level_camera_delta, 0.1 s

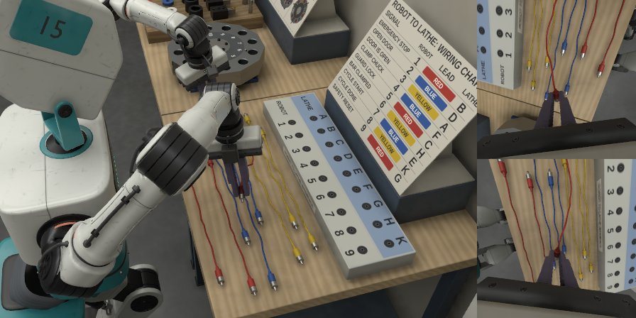R 6 880 814, 16 99 -4, 99 -16 -4, 14. L -69 881 1125, 15 98 16, -80 22 -55, 14. Base. Camera 973, 0 69 72, 100 0 0

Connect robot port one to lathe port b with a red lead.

R518496517515507497487 L519496500489491487486
